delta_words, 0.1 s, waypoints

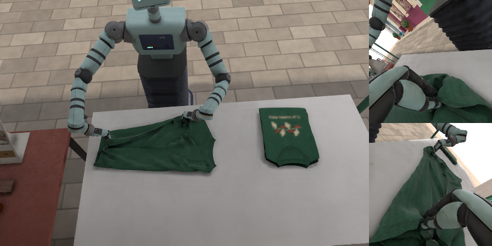R -474 1236 619, 7 100 0, 100 -7 -6, 0, tips 12 34 106, 17 44 106, 2 40 106. L -26 1255 733, -7 100 3, 93 8 -37, 0, tips 12 -31 106, 19 -43 106, 2 -41 105. Base. Camera 1284, -3 87 50, 100 4 0

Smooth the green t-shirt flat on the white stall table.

R down 1 near 1t503528488i499483492m503491495 L up 15 away 2 tipright 1t503474489i497517492m502507496 B500500500
